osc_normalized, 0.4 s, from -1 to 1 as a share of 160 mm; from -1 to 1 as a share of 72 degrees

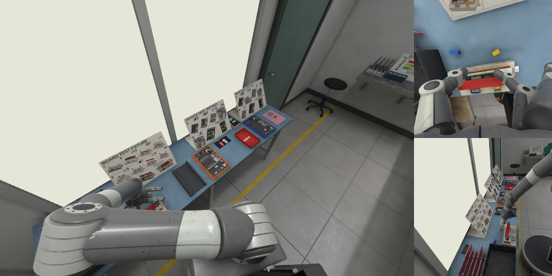R 412 422 135, 14 14 -98, 15 -98 -12, 56, tips 0 -45 176, 30 125 157, 0 34 178, -30 121 160. Base. Camera 15 135 1063, 62 -19 -76, -29 -96 0

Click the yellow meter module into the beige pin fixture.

[0.214, -0.114, -0.200, -0.076, -0.068, 0.342, 0.67, 0.000, 0.047, -0.009, 0.000, -0.018, 0.016, 0.000, -0.076, -0.019, 0.000, -0.013, 0.007, 0.000, 0.000, 0.000]
